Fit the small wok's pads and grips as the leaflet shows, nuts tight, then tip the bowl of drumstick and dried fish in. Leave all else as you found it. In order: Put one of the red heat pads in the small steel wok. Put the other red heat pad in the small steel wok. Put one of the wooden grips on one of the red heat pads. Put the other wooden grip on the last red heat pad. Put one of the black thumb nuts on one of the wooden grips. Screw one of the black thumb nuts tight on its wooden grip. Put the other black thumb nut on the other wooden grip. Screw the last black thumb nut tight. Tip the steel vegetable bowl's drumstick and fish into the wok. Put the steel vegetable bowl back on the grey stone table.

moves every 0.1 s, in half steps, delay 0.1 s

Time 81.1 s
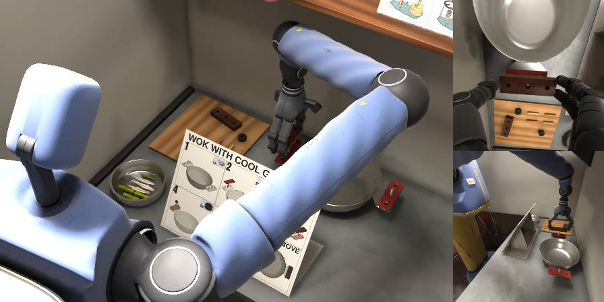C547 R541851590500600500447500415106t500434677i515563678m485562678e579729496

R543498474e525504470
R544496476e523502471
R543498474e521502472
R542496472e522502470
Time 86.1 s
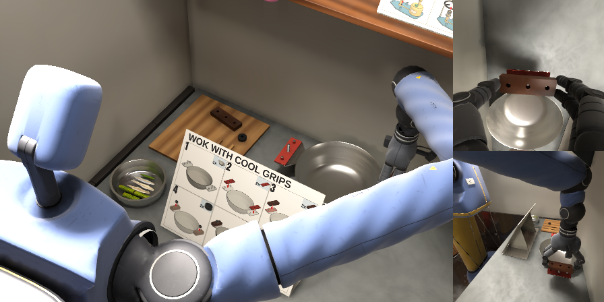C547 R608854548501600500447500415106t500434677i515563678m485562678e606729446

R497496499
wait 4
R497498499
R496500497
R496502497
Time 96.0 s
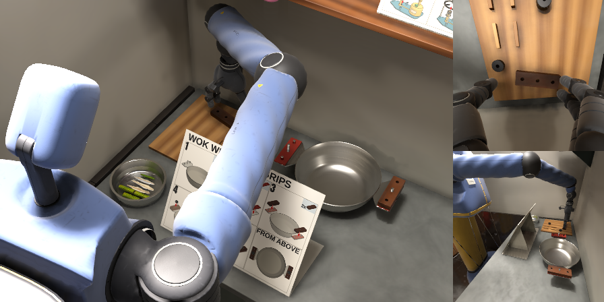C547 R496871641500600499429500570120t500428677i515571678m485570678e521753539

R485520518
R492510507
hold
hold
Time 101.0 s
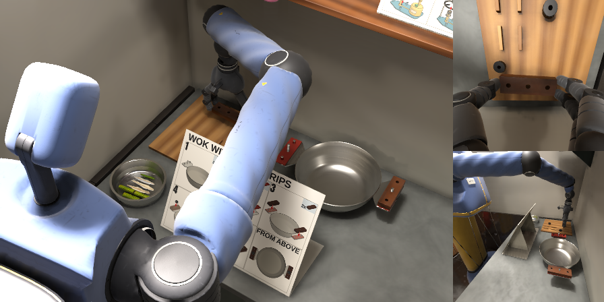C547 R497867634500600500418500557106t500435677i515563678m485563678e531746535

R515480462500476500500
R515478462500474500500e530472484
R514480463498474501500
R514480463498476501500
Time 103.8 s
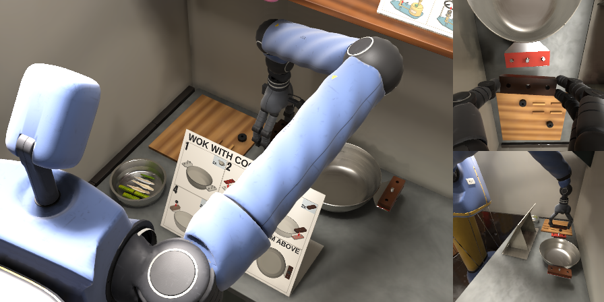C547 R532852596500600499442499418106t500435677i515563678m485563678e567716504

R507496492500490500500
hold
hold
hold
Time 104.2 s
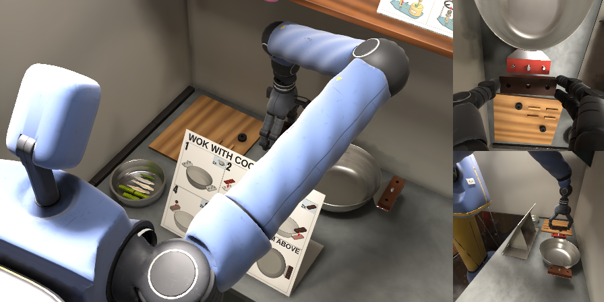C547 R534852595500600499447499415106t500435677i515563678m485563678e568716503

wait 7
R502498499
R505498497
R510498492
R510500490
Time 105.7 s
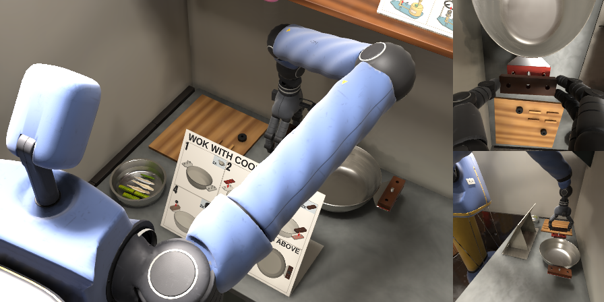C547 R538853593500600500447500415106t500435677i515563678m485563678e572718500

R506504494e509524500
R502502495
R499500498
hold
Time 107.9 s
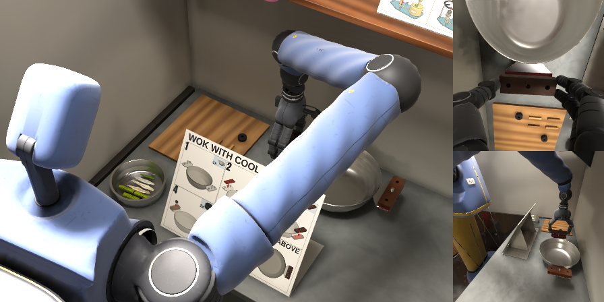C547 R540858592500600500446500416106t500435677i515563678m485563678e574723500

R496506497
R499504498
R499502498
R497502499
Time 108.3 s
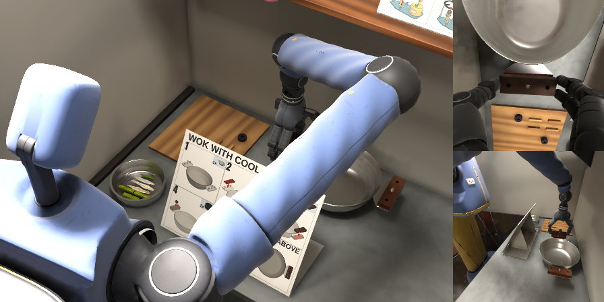C547 R540860592500600500446500416106t500435677i515563678m485563678e574724500

R496504497
R496504497
R497502499
R497502499
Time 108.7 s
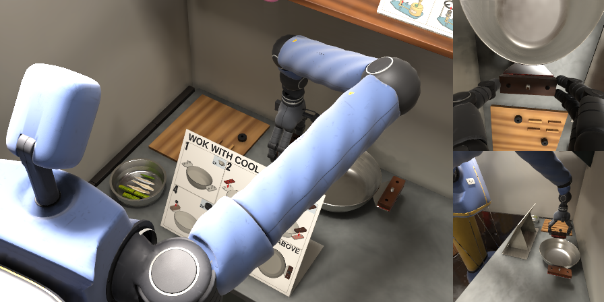C547 R540861591500600500446500416106t500435677i515563678m485563678e575725500

R497502499
hold
R497500499
R496500497
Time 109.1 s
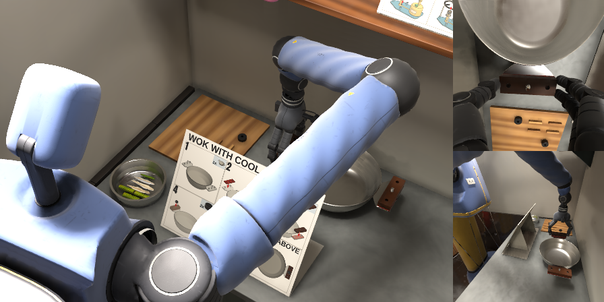C547 R540862592500600500446500416106t500435677i515563678m485563678e574725500

R497500499
R497500499
R497502499
R497496499
hold
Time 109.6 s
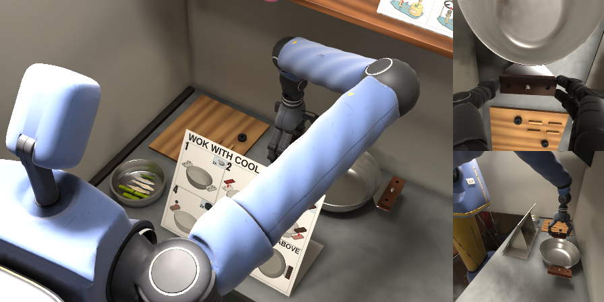C547 R540863591500600500446500416106t500435677i515563678m485563678e574726500

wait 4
Rt500504500i500496500m500497500
Rt500501500i500499500m500499500
Rt500499500i500501500m500501500
Rt500498500i500503500m500503500
Rt500496500i500504500m500504500
Rt500494500i500507500m500506500
R497498499m500505500
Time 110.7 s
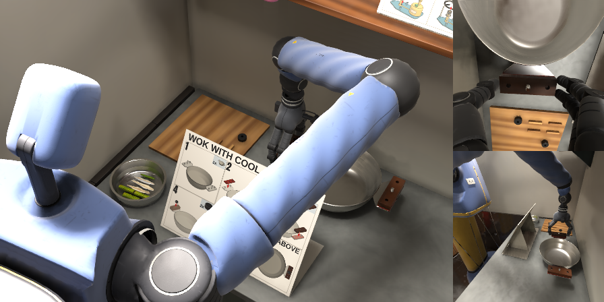C547 R540862592500600500446500416113t500431677i515566678m485566678e575726500

Rt500498500
Rm500502500
hold
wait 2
R496486500
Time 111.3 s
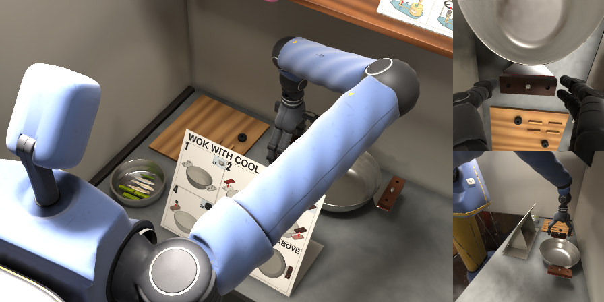C547 R540862592500600500446500416120t500428677i515571678m485571678e574726500

R493476504499502498500
R484474509499508498500
R474478514500516500500
R466482521500524500500
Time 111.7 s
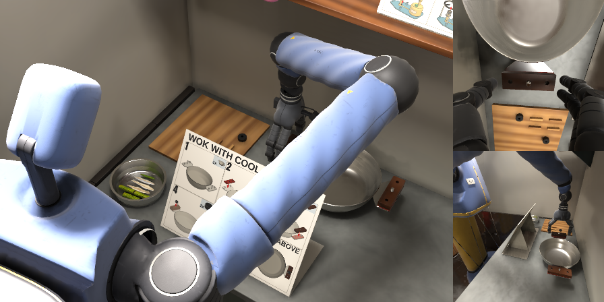C547 R539859593501600500444500417120t500428677i515571678m485571678e573724501

R465488524500530500500
R465494524500534500500
R465496524500534500500
R469496522500534500500
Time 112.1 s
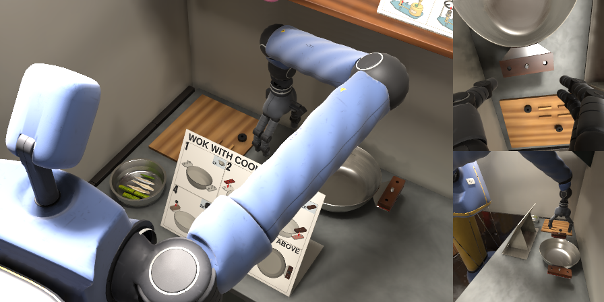C547 R532857598500600500427500431121t500428677i515571678m485571678e570726505

R471498518500534500500e480518522
R473502517502532499500e480518522
R476504518502532499500e482524521
R477506517500534500500e485524518
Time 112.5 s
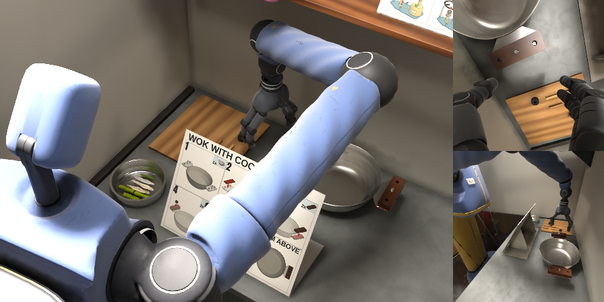C547 R526857603500600500412500452121t500428677i515571678m485571678e566729510

R479506516500534500500
R479506516500532500500
R476506515502532499500
R476506515502532499500
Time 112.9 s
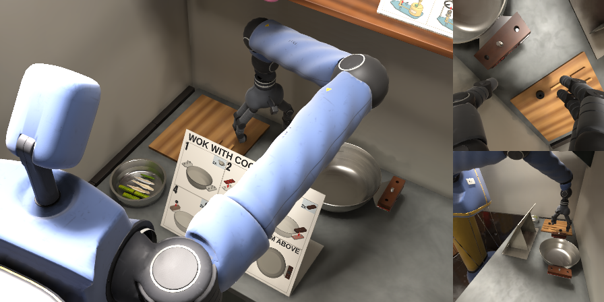C547 R521859607500600500402500479121t500428677i515571678m485571678e562735514

R476506515500534500500
R477506517500534500500
R479506516500532500500
R479506516500532500500
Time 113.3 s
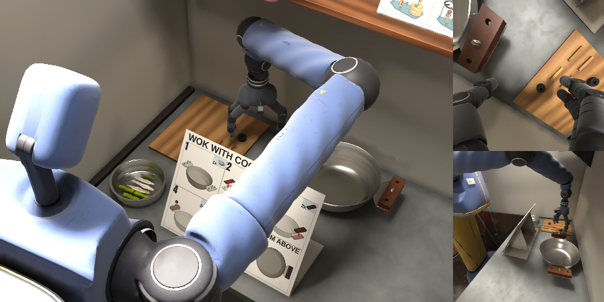C547 R516861611500600500400500506121t500428677i515571678m485571678e558740518

R477506517502534499500e475518521
R476506518502534499500e470502521
R477504517500532500500e467498523
R479504516500532500500e472508520
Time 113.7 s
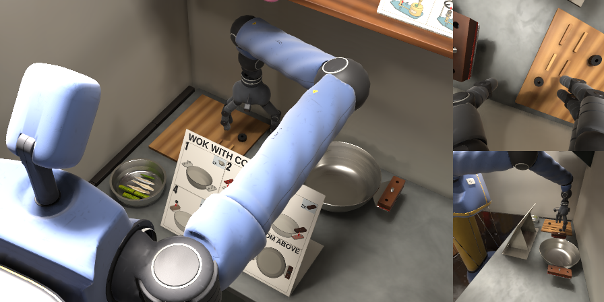C547 R512863615500600500405500531121t500428677i515571678m485571678e553741522

R482504517502532499500
R483508511500526500500
R489502509500518500500
R492500502
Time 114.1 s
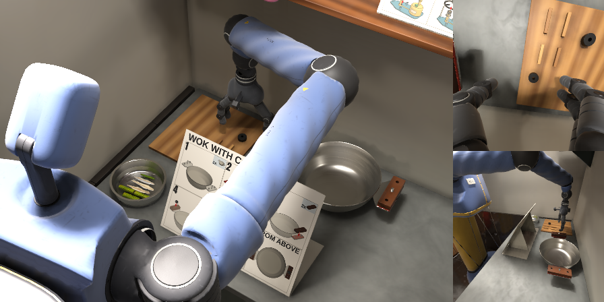C547 R508865618500600500414500551121t500428677i515571678m485571678e550743524

R496498500502502499500
hold
hold
hold
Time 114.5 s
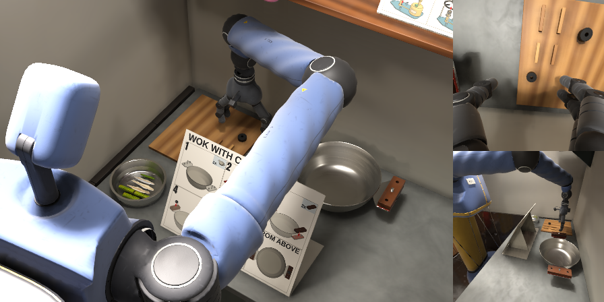C547 R508865619500600500415500553121t500428677i515571678m485571678e550744524

Rt500497500i500503500m500503500
Rt500491501i500510501m500510501
Rt500488502i500514501m500511501
Rt500484500i500514500m500514500
Rt500490499i500510499m500511499
Rt500494498
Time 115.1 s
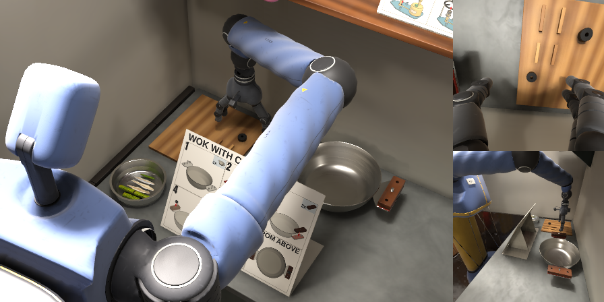C547 R508865619500600500415500553152t500411678i515587679m485586679e550744524

Rt500498499
hold
Rt500505500i500495500m500495500
Rt500513500i500487500m500487500
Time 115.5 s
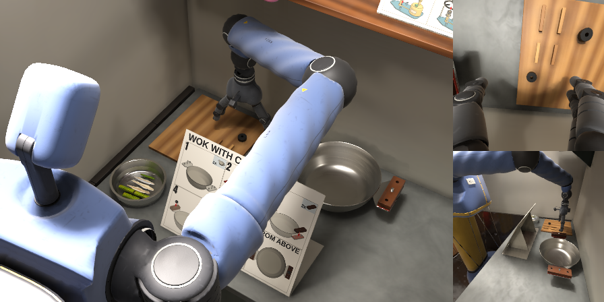C547 R508865619500600500415500553152t500408676i515591678m485591678e550744524

R497500499t500512500i500488500
R497502499t500510500i500489500m500490500
R497504499t500507500i500488500m500489500
R497502499t500506500i500488500m500489500
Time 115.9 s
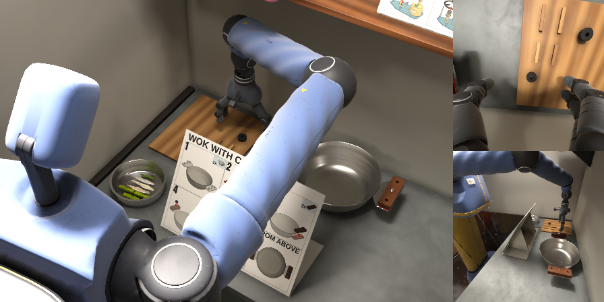C547 R508866619500600500415500553133t500422677i515577678m485577678e549744524

R497502499t500506500i500489500m500489500
R498502501t500506500i500488500m500489500
R497502499t500507500i500488500m500489500
R497502499t500508500i500488500m500489500
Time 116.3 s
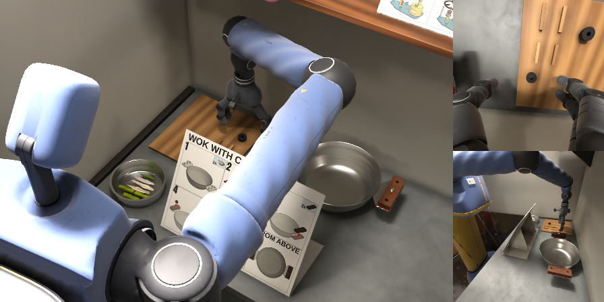C547 R508867619500600500415500553111t500430677i515562678m485564678e549745525

R497504499t500509500i500488500m500489500
R497504499t500509500i500488500m500489500
R497502499t500509500i500488500m500488500
R497502499t500509500i500488500m500488500
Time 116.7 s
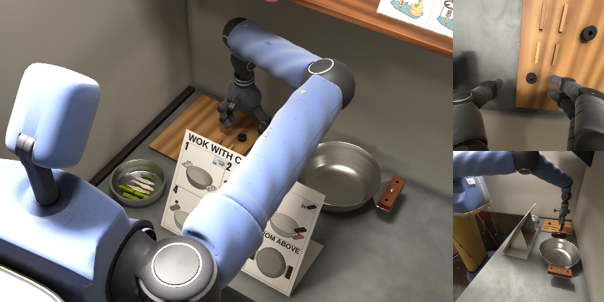C547 R508868619500600500415500553086t500440677i515547678m485550678e549746525

R496502500t500509500i500488500m500488500
R496502500t500511500i500495500m500488500
R496502500t500511500i500495500m500494500
R496502500t500512500i500496500m500495500
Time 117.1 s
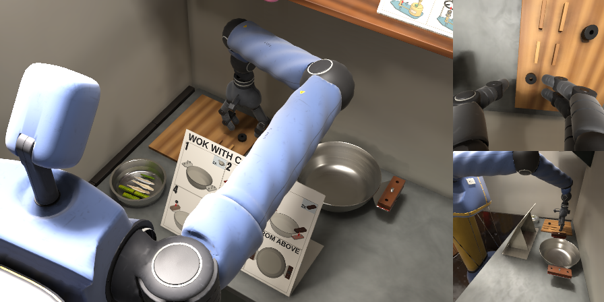C547 R508869619500600500415500553058t500453677i515534678m485534679e548747525

R497502499t500512500
R497502499t500502499i500497499m500496499
R497504499t500504499i500495499m500495499
R496504500i500499500m500499500
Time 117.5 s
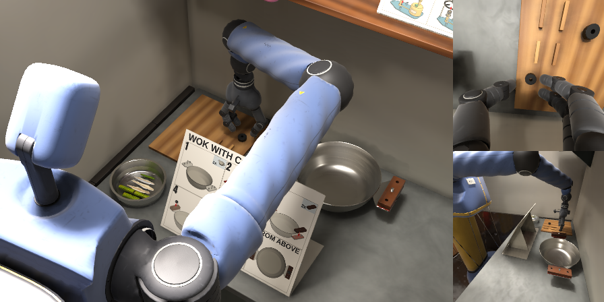C547 R508870620500600500415500553044t500464677i515531678m485531678e548747525

R496504500t500506500i500498500m500498500
R496502497t500508499i500497499m500497499
R496502497t500501500i500502500m500502500
R497502499
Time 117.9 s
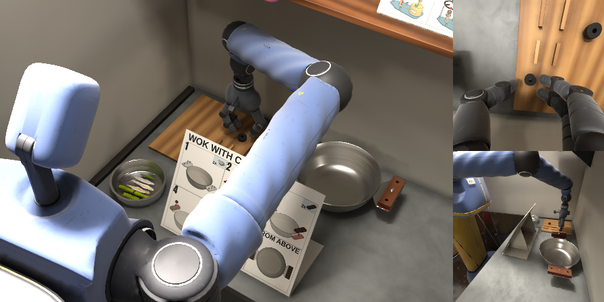C547 R507872620500600500415500553036t500469676i515528677m485528678e548748525

R496502500
R496502500
R496502502
R498502501
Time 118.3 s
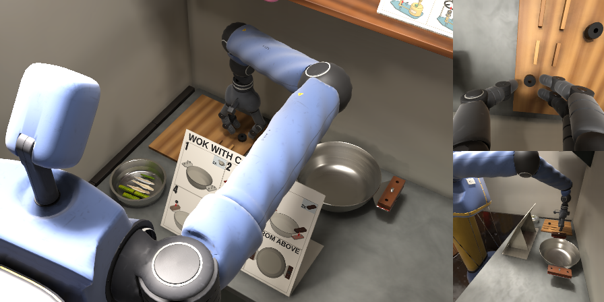C547 R507873620500600500415500553040t500468676i515530678m485530678e548749526

R497502499
R496502500
R496502502
R498502501
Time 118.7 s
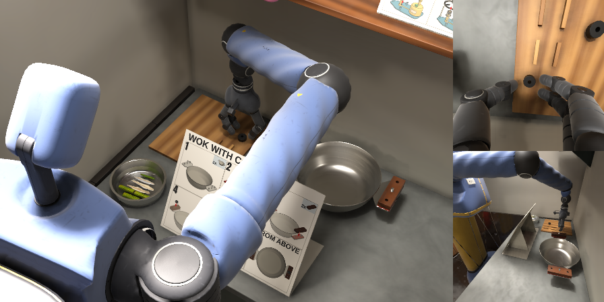C547 R507874620500600500415500553040t500468676i515530678m485530678e547750526

R497502499
R497502499
R497502499
R497502499
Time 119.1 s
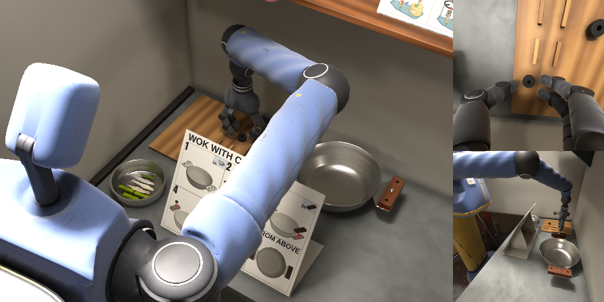C547 R507875620500600500415500553040t500468676i515530678m485530678e547751526

hold
R496500497
R496498497
hold
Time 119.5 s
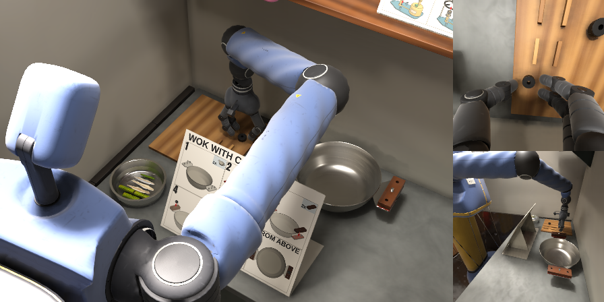C547 R507876620500600500415500553040t500468676i515530678m485530678e547751526

hold
hold
R497500499498500501500
R497504499
R499506498
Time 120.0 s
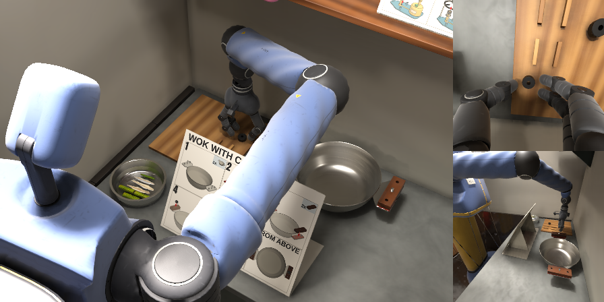C547 R507876620499600500415500553040t500468676i515530678m485530678e546752527

R499508498
R499508498
R499508498
R499506498e493508504
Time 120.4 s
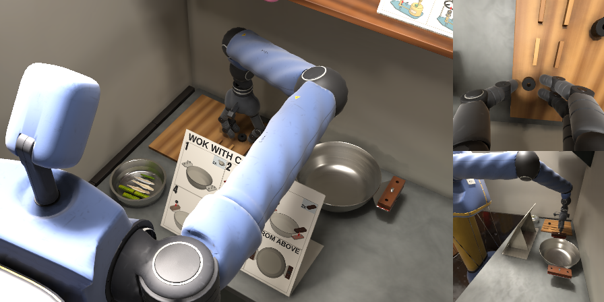C547 R507878620499600499415500553040t500468676i515530678m485530678e546753527

R499506498e492504507
R499504498
hold
hold
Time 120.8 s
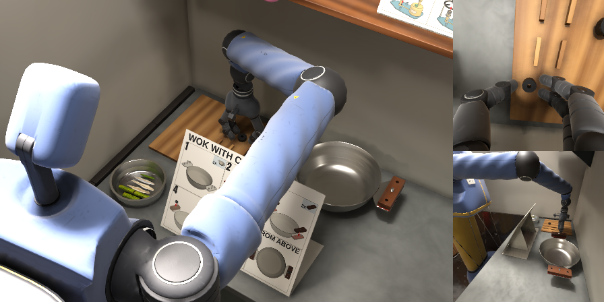C547 R507880620499600500415500553040t500468676i515530678m485530678e546753527

R497498499
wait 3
Rm500501501
hold
Rt500504500i500496500m500496500
R499498498m500495500
Rt500504500i500496500m500495500
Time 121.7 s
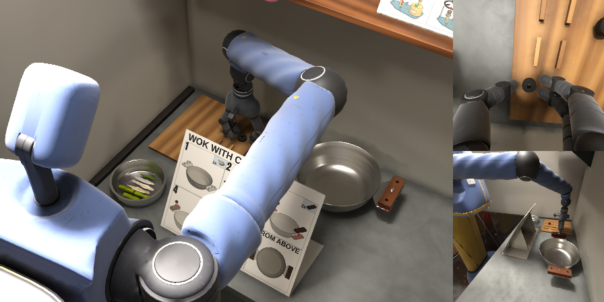C547 R507880620499600500415500553037t500470676i515529678m485529678e546753527

Rt500504500i500496500m500495500
Rt500504500i500496500m500495500
Rt500504500i500496500m500495500
R497496499t500504500i500496500m500495500
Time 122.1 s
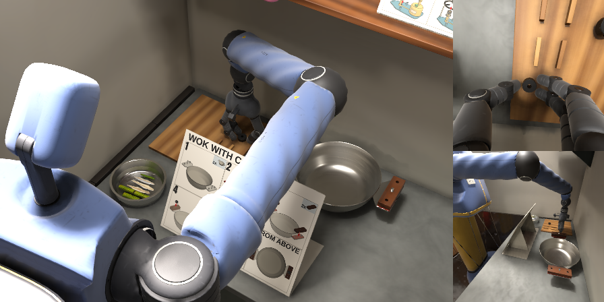C547 R507880620499600500415500553026t500475676i515524678m485523678e546753527

Rt500504500i500496500m500495500
Rt500504500i500496500m500495500
Rt500499501i500496501m500500499
Rt500499500i500499500m500501499
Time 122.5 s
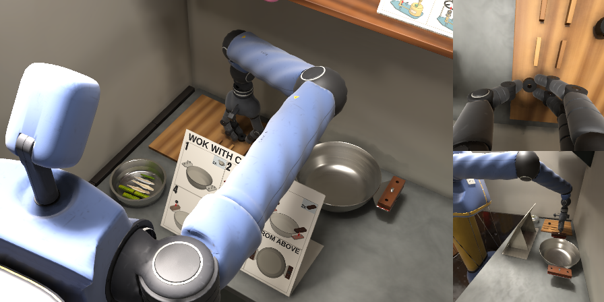C547 R507880620499600500415500553020t500478676i515520678m485519678e546753527

Rt500503499m500497499
Rt500507498i500498499m500495499
Rt500504499i500499500m500496500
Rt500504499i500498499
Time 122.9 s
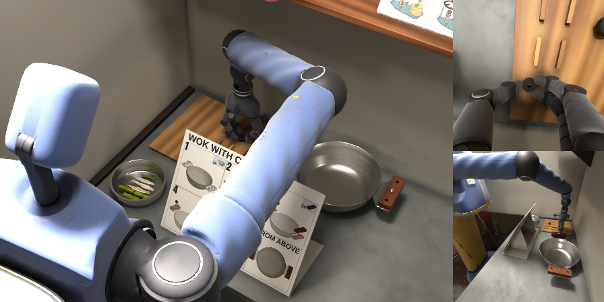C547 R507880620499600499415500553018t500478676i515520678m485519678e546753527

Rm500496499
Rt500504499i500497499m500495499
hold
hold
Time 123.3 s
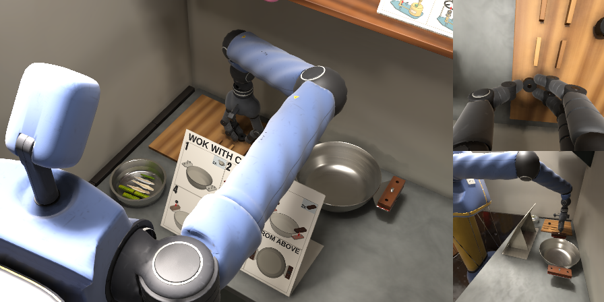C547 R507880620499600500415500553018t500478677i515519678m485519678e546753527

Rt500505498
Ri500497499
Rm500495498
hold
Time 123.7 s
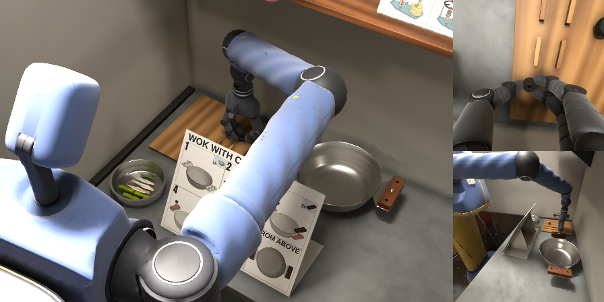C547 R507880620499600500415500553018t500479676i515519678m485519679e546753527

hold
hold
hold
R496490497
R498482496t500505498i500496499
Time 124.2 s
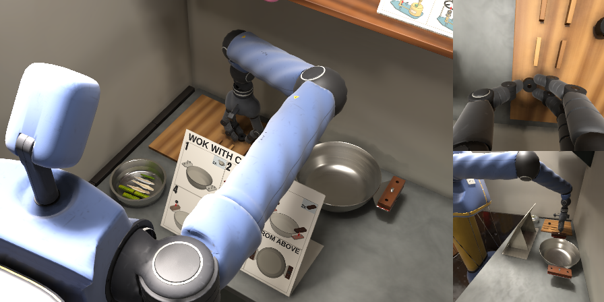C547 R507879620499600499415500553018t500479676i515519678m485518678e546753527

R500474496
R501468493t500506498m500494498
R505466493
R510468492
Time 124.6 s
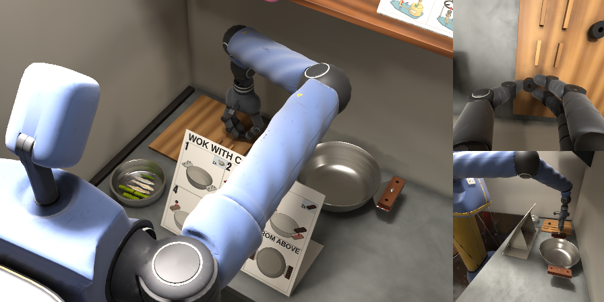C547 R508873619500600500415500553018t500479676i515519678m485518678e548749525

R512470489
R516472487
R517474486
R517474486
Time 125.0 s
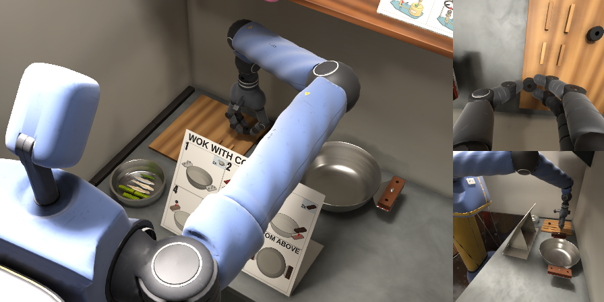C547 R512868617499600500415500553018t500479676i515519678m485518678e553745522

R519472485
R520472487
R517474486
R517474486e514484488
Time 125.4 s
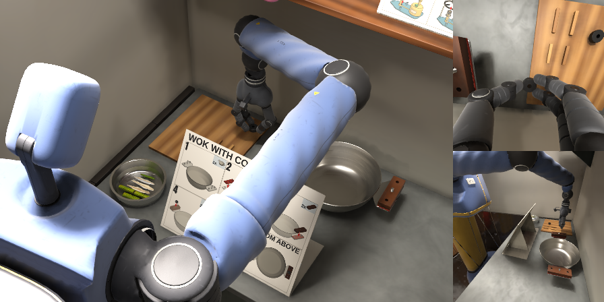C547 R516863614499600500415500553018t500479676i515519678m485518678e556742520

R519472485e514482488
R519472485
R519476485
R519478485e511476487
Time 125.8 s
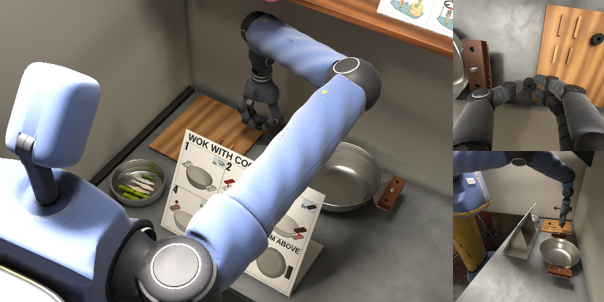C547 R521857611499600500415500553018t500479676i515519678m485518678e561737515

R521480484e507460487
R521482484
R523486483
R525492479
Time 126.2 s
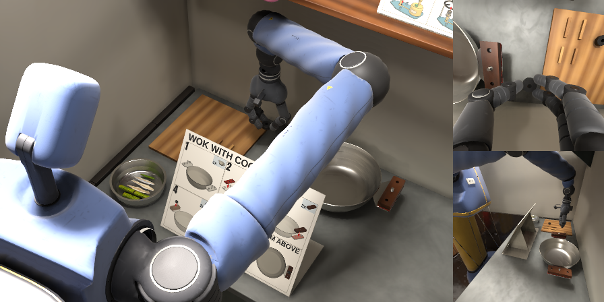C547 R525854608500600500415500553018t500479676i515519678m485518678e563731513

R527496478
R527496478
R524494478
R522494478
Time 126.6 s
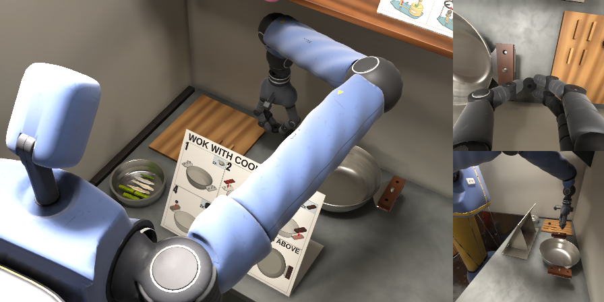C547 R532853603499600500415500553018t500479676i515519678m485518678e568731508

R525494479e517494481
R527496478
R525496479
R526496481
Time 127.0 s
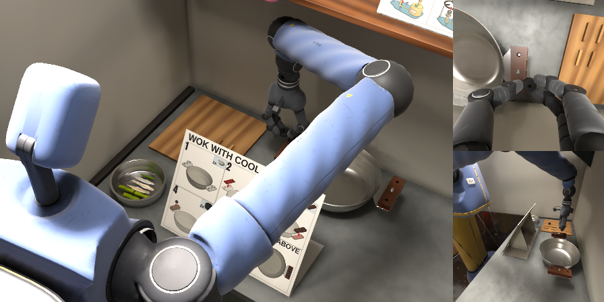C547 R539853598499600500415500553018t500479676i515519678m485518678e574729502

R521494484
R514494488
hold
hold
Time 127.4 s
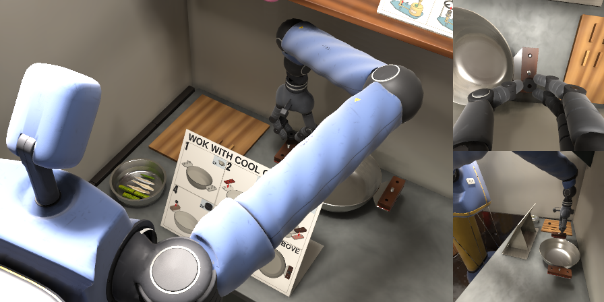C547 R543852595499600500415500553018t500479676i515519678m485518678e576729499

R497498499
hold
Rt500505499
R497496499502500499500
hold
